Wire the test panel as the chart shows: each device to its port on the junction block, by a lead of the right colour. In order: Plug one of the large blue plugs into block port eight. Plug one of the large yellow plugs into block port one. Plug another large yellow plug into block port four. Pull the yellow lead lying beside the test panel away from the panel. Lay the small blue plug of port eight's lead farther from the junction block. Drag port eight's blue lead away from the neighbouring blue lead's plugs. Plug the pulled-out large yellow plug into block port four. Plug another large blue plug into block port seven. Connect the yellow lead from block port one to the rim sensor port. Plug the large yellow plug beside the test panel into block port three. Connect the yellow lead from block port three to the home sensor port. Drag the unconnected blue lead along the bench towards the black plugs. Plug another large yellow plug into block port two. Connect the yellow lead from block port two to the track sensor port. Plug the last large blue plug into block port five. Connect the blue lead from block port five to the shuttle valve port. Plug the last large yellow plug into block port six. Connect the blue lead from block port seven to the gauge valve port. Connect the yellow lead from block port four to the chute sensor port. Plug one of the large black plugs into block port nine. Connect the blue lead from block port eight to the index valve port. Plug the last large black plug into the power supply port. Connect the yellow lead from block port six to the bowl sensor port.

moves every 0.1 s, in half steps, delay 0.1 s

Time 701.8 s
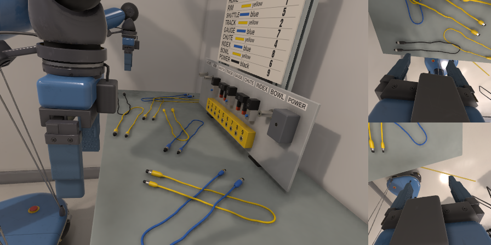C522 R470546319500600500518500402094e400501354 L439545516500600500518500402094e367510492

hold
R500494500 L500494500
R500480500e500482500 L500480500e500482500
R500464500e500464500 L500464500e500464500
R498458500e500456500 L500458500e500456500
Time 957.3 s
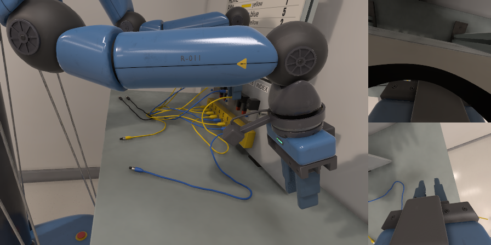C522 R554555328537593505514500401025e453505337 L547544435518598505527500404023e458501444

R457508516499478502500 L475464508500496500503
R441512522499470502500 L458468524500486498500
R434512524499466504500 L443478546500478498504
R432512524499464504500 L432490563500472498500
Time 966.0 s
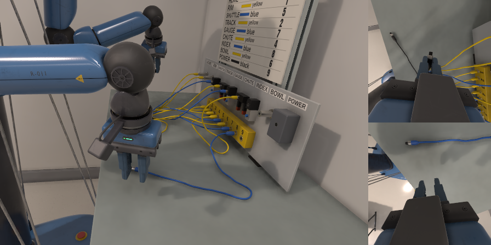C522 R483570351503598520599500488025e401515345 L473542502506590543599500486012e400515448

R499500502500498500500 L534494398500530498500
R499500504500494500500 L534494398498532499500
R498500511500486500500 L534494398498532500500
R498500517500476500500 L533496396498532500500
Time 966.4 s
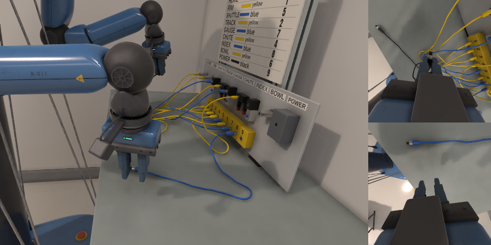C522 R482570352502598520600500491025e401515345 L481540480516590540593500463012e396515450

R497500523500468500500 L536502397498532500500
R498498525500464500500 L538508399498532500500
R498498525500464500500 L540516400498532500500
R496500526500464500500 L543522402500532500500
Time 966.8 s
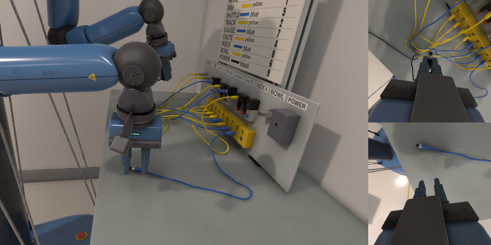C522 R482570357497598520599499516025e403515344 L489541457525590535581501442012e400515454

R496500526500464500500 L543526402500532498500
R496500526498464500500 L544526399498532499500
R498500525498464500500 L542526400498532500500
R498500525500464500500 L543526404498532500500
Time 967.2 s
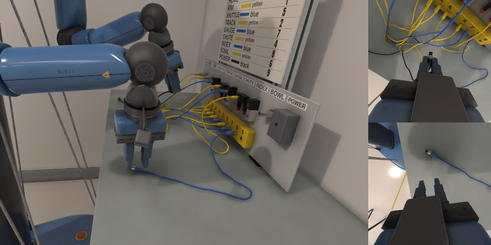C522 R481571362492598517591500542025e406516343 L498546436533590529565501424012e408516452

R496500526500464500500 L551530412498530500500
R496500526500464500500 L558534425498528500500
R498498525500464500500 L572538446498526499500
R498498525500464500500 L585544468500522498500
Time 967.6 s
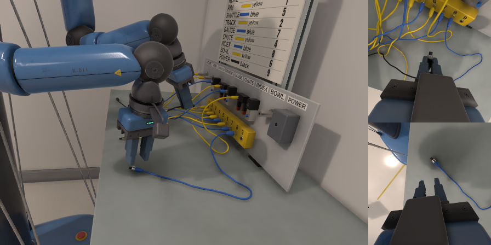C522 R480571368488598514576500565025e409516343 L510553418538590521547501411012e419515446

R497500523500464500500 L592548481500520498500
R497500523500466500500 L595548486498520499500
R497500523500468500500 L590546491498518500500
R497500521500470498500 L583544493500516500500
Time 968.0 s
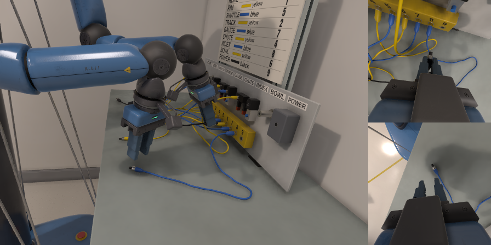C522 R479571373485598510555500583025e412516344 L530563414541590514533500405012e432512441

R498500519501470498500 L561540496500510498500
R498502519502470500500 L541534501500504498500
R498508517500476500500 L530526505
R497514515500480500500 L526518506
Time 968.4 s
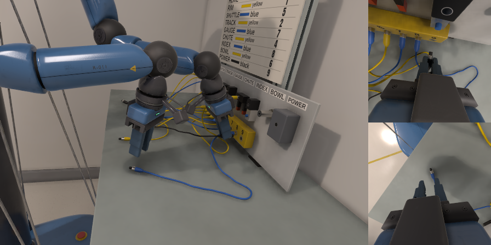C522 R479571377484598506535500594025e414516345 L542571414542590512526500404012e443508437

R498518511500486500500 L522510507
R499518506500492500500 L518504506
R500514502 L517500504
R500510500 L515500505
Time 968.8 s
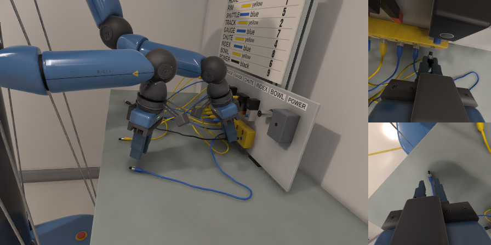C522 R479575380483598505526500596025e415516346 L547573415542590512527500404012e449505436

L513500503
L511498502
R500500500 L507498503
hold
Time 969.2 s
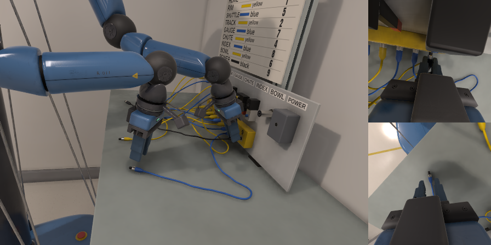C522 R479576379483598505527500596025e415516346 L549573416541590512527500404012e451504436

R500500500500498500500
hold
hold
L507500503
L511500502500502500500
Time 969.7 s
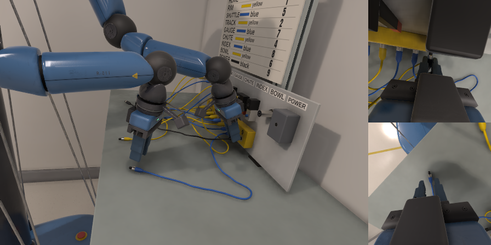C522 R479576379483598505526500597025e415516346 L549573416541590512526500404012e452504436

L517498504
L524500505
L519500504500498498500
L511500502
